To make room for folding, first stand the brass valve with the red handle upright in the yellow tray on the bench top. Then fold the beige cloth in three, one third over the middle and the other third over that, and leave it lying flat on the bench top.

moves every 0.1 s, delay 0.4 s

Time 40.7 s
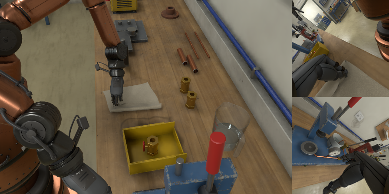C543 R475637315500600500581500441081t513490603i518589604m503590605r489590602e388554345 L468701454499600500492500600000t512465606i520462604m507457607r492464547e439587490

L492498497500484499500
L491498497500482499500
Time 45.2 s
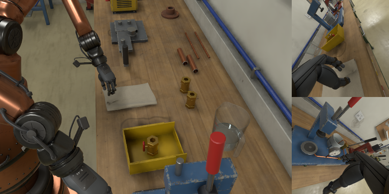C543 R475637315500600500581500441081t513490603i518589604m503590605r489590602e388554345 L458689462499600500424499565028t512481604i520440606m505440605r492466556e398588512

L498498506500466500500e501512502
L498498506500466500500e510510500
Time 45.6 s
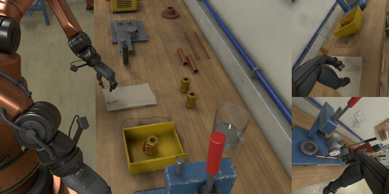C543 R475637315500600500581500441081t513490603i518589604m503590605r489590602e388554345 L458687464500600500403500526028t512481604i520440606m505440605r492466556e393592514

L499501505500466501500e538497490
L499501506500465500500e536504489
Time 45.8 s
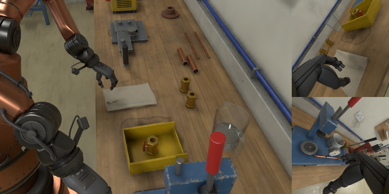C543 R475637315500600500581500441081t513490603i518589604m503590605r489590602e388554345 L458687465500600500400500506028t512481604i520440606m505440605r492466556e393594514

L499502507501465500500
L498503507501466500500
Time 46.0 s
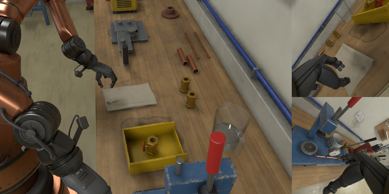C543 R475637315500600500581500441081t513490603i518589604m503590605r489590602e388554345 L458686467500600500403500474028t512481604i520440606m505440605r492466556e401594513

L499504506500466500500e517527495
L499504505500466501500e513528497
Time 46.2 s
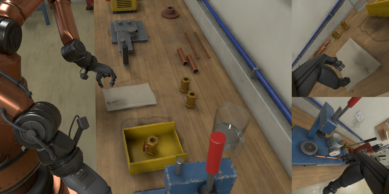C543 R475637315500600500581500441081t513490603i518589604m503590605r489590602e388554345 L458687468500600499410500456028t512481604i520440606m505440605r492466556e405594512

L498505505500466501500e516521494
Re499500500 L498506506500466501500e522505489
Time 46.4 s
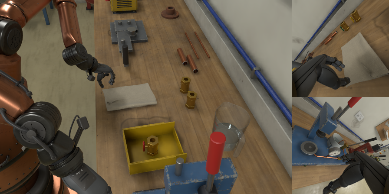C543 R475637315500600500581500441081t513490603i518589604m503590605r489590602e388554345 L457687469501600500430500429028t512481604i520440606m505440605r492466556e413600510

L499506505500468500500e524493487
L500505505500470500500e520492488
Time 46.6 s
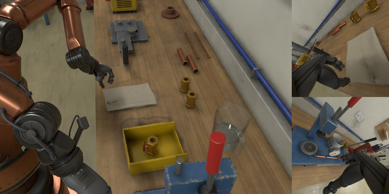C543 R475637315500600500581500441081t513490603i518589604m503590605r489590602e388554345 L457688471501600500450500413028t512481604i520440606m505440605r492466556e416606509

L500504504500475500500
L499503503500481500500
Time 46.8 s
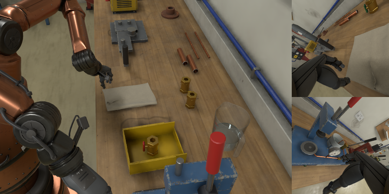C543 R475637315500600500581500441081t513490603i518589604m503590605r489590602e388554345 L457689472500600500474500403028t512481604i520440606m505440605r492466556e421607507

L499502503500488500500e504501497
L499501501500494501500
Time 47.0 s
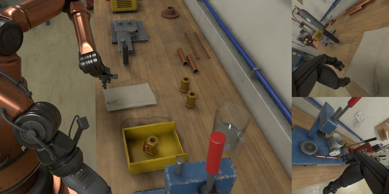C543 R475637315500600500581500441081t513490603i518589604m503590605r489590602e388554345 L457691473501600500498500400028t512481604i520440606m505440605r492466556e425606504

hold
hold
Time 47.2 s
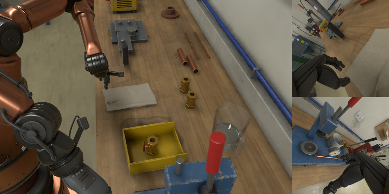C543 R475637315500600500581500441081t513490603i518589604m503590605r489590602e388554345 L457691474501600500516500401028t512481604i520440606m505440605r492466556e426607504

hold
L498505506499502499500
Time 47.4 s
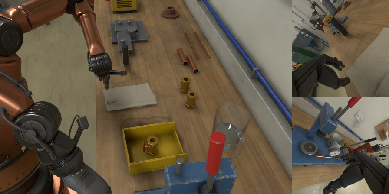C543 R475637315500600500581500441081t513490603i518589604m503590605r489590602e388554345 L456692474501600500524500403028t512481604i520440606m505440605r492466556e427606503

L496512512
L494516513499502499500
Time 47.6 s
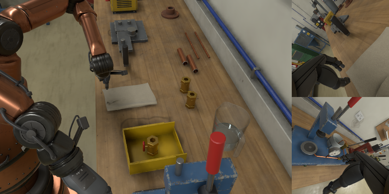C543 R475637315500600500581500441081t513490603i518589604m503590605r489590602e388554345 L456692474500600500524500403028t512481604i520440606m505440605r492466556e427606503

L495517511498502500500
L497516507499501500500
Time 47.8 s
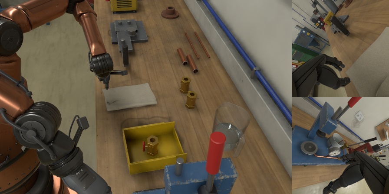C543 R475637315500600500581500441081t513490603i518589604m503590605r489590602e388554345 L456693475501600499523499403028t512481604i520440606m505440605r492466556e426606504

L499513503
L499507500
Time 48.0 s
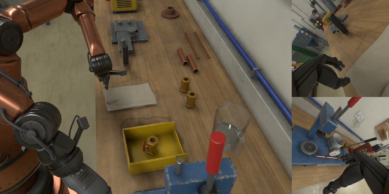C543 R475637315500600500581500441081t513490603i518589604m503590605r489590602e388554345 L455696478501600499522498402028t512481604i520440606m505440605r492466556e424607505

hold
L500500500
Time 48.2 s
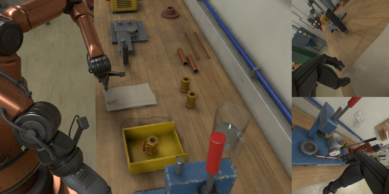C543 R475637315500600500581500441081t513490603i518589604m503590605r489590602e388554345 L454700480501600498521497402028t512481604i520440606m505440605r492466556e423609505

hold
hold
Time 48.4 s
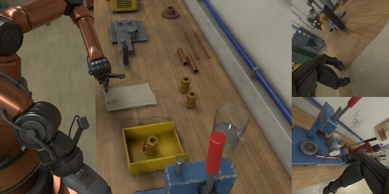C543 R475637315500600500581500441081t513490603i518589604m503590605r489590602e388554345 L454702480501600498521498402028t512481604i520440606m505440605r492466556e424610505

L499501500
L499502500
L500503500
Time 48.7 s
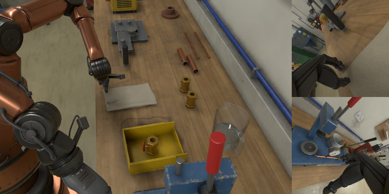C543 R475637315500600500581500441081t513490603i518589604m503590605r489590602e388554345 L454702480501600498521498402028t512481604i520440606m505440605r492466556e424610505

L500503500
L500503500
L500504499
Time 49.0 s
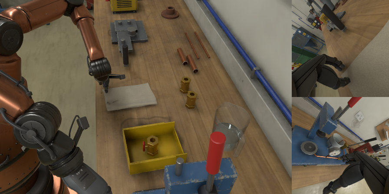C543 R475637315500600500581500441081t513490603i518589604m503590605r489590602e388554345 L454703480501600498521498402028t512481604i520440606m505440605r492466556e424611505

hold
hold
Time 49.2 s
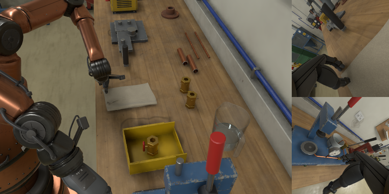C543 R475637315500600500581500441081t513490603i518589604m503590605r489590602e388554345 L454703480501600498521498402028t512481604i520440606m505440605r492466556e424611505

Li500500499
L500503499
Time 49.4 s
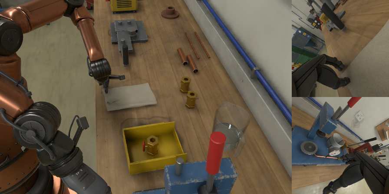C543 R475637315500600500581500441081t513490603i518589604m503590605r489590602e388554345 L454703480501600498521498402028t512481605i520441606m505440605r492466556e424611505

L500503499500500500500
Lt501501500
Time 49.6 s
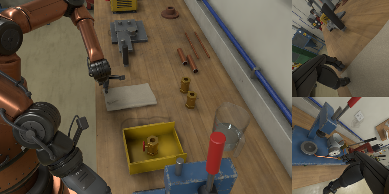C543 R475637315500600500581500441081t513490603i518589604m503590605r489590602e388554345 L454703480501600499521499402028t512481604i520441605m505440605r492466556e424611505

Li500500501
hold
Lm500501501
hold
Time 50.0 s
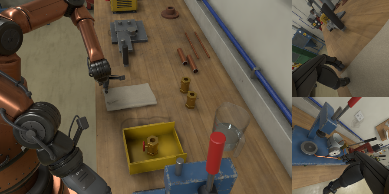C543 R475637315500600500581500441081t513490603i518589604m503590605r489590602e388554345 L454703480501600499521499402028t512481604i520441605m505440605r492466556e424611505

hold
Lt500496500i500505500m500505500
L500503498
L501503496t500495500i500506500m500505500
L501503495t500496500i500507500m500505500
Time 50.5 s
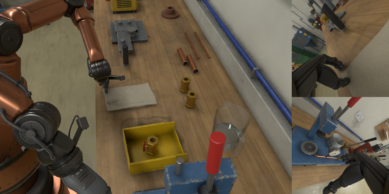C543 R475637315500600500581500441081t513490603i518589604m503590605r489590602e388554345 L454703480501600499521499402028t513481604i520441605m505441605r492466556e424611505

L501503495t500496500m500505500
L501503495t500497500i499508499m500505500
L501504495t500496500i499510499m500505500
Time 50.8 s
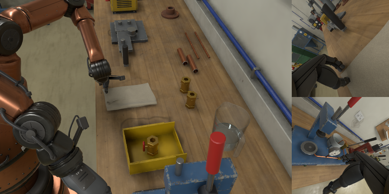C543 R475637315500600500581500441081t513490603i518589604m503590605r489590602e388554345 L454703480501600500521499402023t513478604i520442606m505444605r492466556e425611504

L501503496t500496500i499509499m500505500
L500503495t500496500i500508499m500505500
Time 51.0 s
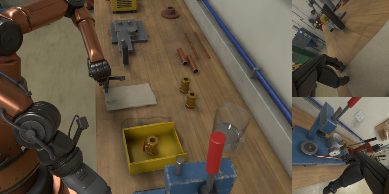C543 R475637315500600500581500441081t513490603i518589604m503590605r489590602e388554345 L454703479501600500521500402018t513476604i521444606m505447605r492466556e425612504

L501503495t500496500i499509499m500506500
L500503495t500496500i500508499m500506500
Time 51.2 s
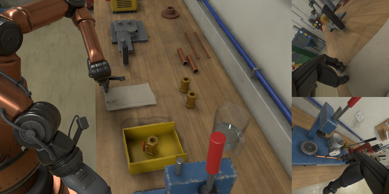C543 R475637315500600500581500441081t513490603i518589604m503590605r489590602e388554345 L454703479501600500521500402014t513474604i520446606m505450605r492466556e426612504

L501503495t500496500i499508498m500506499
Lt500495500i499508497m500506499
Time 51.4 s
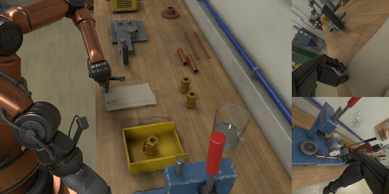C543 R475637315500600500581500441081t513490603i518589604m503590605r489590602e388554345 L455703478501600500521500402008t513472604i520450606m505453606r492466556e426612504

Lt500494500
Lt501495499i499504499m499503499
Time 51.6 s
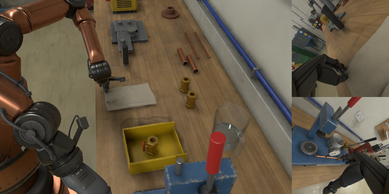C543 R475637315500600500581500441081t513490603i518589604m503590605r489590602e388554345 L455703478501600500521499402003t513470604i520453607m505456606r492466556e426612503

Lt501489496i498505498m499506497r500500498
Lt501486495i497507497m498508496
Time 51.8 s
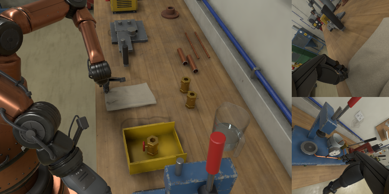C543 R475637315500600500581500441081t513490603i518589604m503590605r489590602e388554345 L455703477501600499521499402000t512469605i521457606m506458606r492466556e427612503

Lr500500497
L500503498500500500500
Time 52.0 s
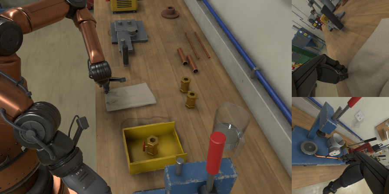C543 R475637315500600500581500441081t513490603i518589604m503590605r489590602e388554345 L455703477501600499521499402000t512469606i521459605m506459606r492466556e427612503

Li498506498r500500498
L499503499r500500498
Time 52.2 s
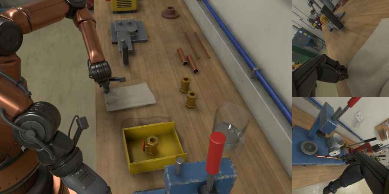C543 R475637315500600500581500441081t513490603i518589604m503590605r489590602e388554345 L455703477501600499521499402000t512469605i520460605m506459606r492466555e427612503

L500495498500499500500r500500498
L501487494500496501500r500500498
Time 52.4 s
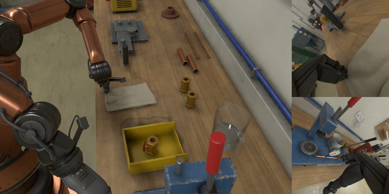C543 R475637315500600500581500441081t513490603i518589604m503590605r489590602e388554345 L455703477501600499521499402000t511469605i520460605m504459606r492466553e427612503

L504481489500494501500r500500498
L506479484500493500500r500499498e509494494
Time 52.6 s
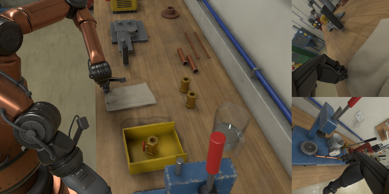C543 R475637315500600500581500441081t513490603i518589604m503590605r489590602e388554345 L455703477501600499521499402000t511469605i520460605m504459606r492466552e427612503

L508481479500492500500r500499498e515495489
L509486475500492501500e523493483
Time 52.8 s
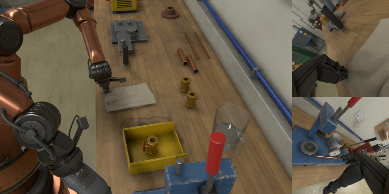C543 R475637315500600500581500441081t513490603i518589604m503590605r489590602e388554345 L455702476501600499522499402000t511469605i520461605m504459606r492466551e427612503

Re501500500 L511494473500492501500r500499499e526494478
L511502472500492500500r500499499e527499474
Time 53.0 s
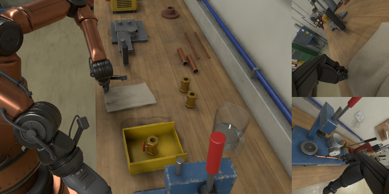C543 R475637315500600500581500441081t513490603i518589604m503590605r489590602e388554345 L456697473500600499527499404000t511469605i520461605m504459606r492466550e430609501

L509508474500493500500
L507512479500494501500r500499499
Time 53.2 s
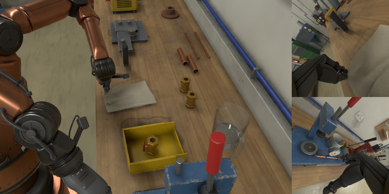C543 R475637315500600500581500441081t513490603i518589604m503590605r489590602e388554345 L458693468501600499533499406000t511469605i520461605m504459606r492465548e434608498

L505514485500494501500
L504515490500495500500
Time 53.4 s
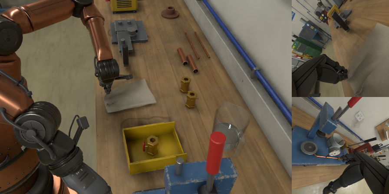C543 R475637315500600500581500441081t513490603i518589604m503590605r489590602e388554345 L461693462500600499539499408000t511469605i520461605m504459606r492465548e440607492

L502511494500497500500
L501505498
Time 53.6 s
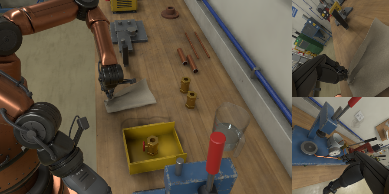C543 R475637315500600500581500441081t513490603i518589604m503590605r489590602e388554345 L463695457500600499544500410000t511469605i520461605m504459606r492464547e444610489

L500501500
hold
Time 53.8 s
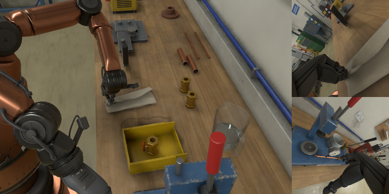C543 R475637315500600500581500441081t513490603i518589604m503590605r489590602e388554345 L464698454499600500548500412000t511469605i520461605m504459606r492464547e445614486

hold
hold
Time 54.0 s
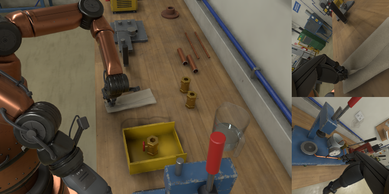C543 R475637315500600500581500441081t513490603i518589604m503590605r489590602e388554345 L464700453499600500549500413000t511469605i520461605m504459606r492464547e446615485

hold
L499499500500501500500
L495499498500507499500
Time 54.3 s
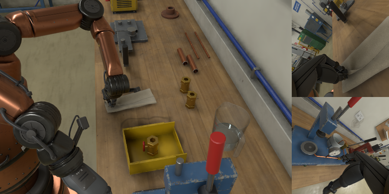C543 R475637315500600500581500441081t513490603i518589604m503590605r489590602e388554345 L464700453499600500549500413000t511469605i520461605m504459606r492464547e446615486

L491499497500513499500
L490498497500516500500e499497502
L491498497500515500500
L494499498500509500500
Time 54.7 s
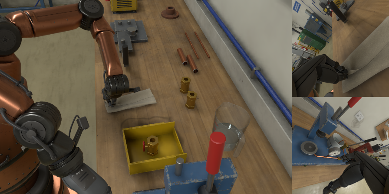C543 R475637315500600500581500441081t513490603i518589604m503590605r489590602e388554345 L464700453499600500548500412000t511469605i520461605m504459606r492464547e446614486

hold
L500500500
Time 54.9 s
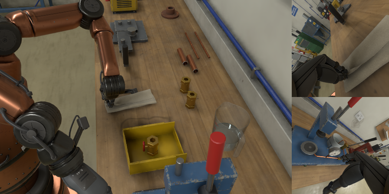C543 R475637315500600500581500441081t513490603i518589604m503590605r489590602e388554345 L462700452500600500540500408000t511469605i520461605m504459606r492464547e446614486

hold
hold
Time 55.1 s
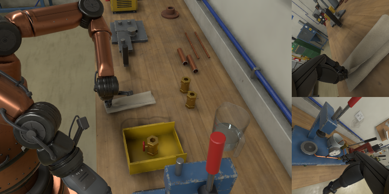C543 R475637315500600500581500441081t513490603i518589604m503590605r489590602e388554345 L460700451500600500528500404000t511469605i520461605m504459606r492464547e446613486

hold
L500501500
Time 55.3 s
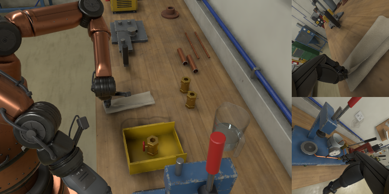C543 R475637315500600500581500441081t513490603i518589604m503590605r489590602e388554345 L460700451500600500527500404000t511469605i520461605m504459606r492464547e446613486

L500502499t502489496i499502499m501504497r500500501
L500502497t502498498i500494501m502495499r500501504
L501501495t501506499i501487501m501487499r500502506
L502501493t501508500i501485502m500486500r500501506
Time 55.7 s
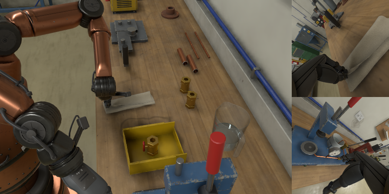C543 R475637315500600500581500441081t513490603i518589604m503590605r489590602e388554345 L460700451500600500527500404000t511469605i520461605m504459606r492464547e446613486

L502500492i500486499m500489500r500501505
L502499492i500492499m500495500
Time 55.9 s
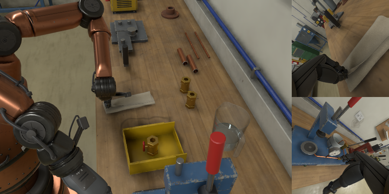C543 R475637315500600500581500441081t513490603i518589604m503590605r489590602e388554345 L460701451500600500527500404000t511469605i520461605m504459606r492464547e446614485

L502497492t500501500i500497499m500499500
L502495493
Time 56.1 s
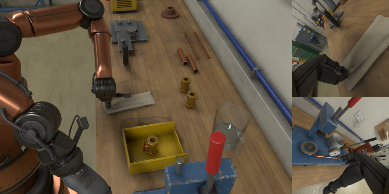C543 R475637315500600500581500441081t513490603i518589604m503590605r489590602e388554345 L460701450500600500527500404005t512471604i520455606m505452605r492465551e447614484

L502492495e505492493
L501485496e506480493
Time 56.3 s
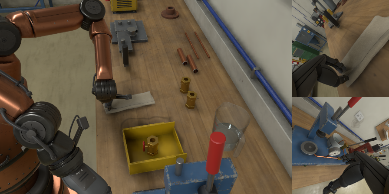C543 R475637315500600500581500441081t513490603i518589604m503590605r489590602e388554345 L461701448500600500527500404018t512476605i520446606m505445605r492466554e448615483

L501476498t500506500i500495500m500494500e502475498
L504464502t500518500i500483500m500483500e497471503
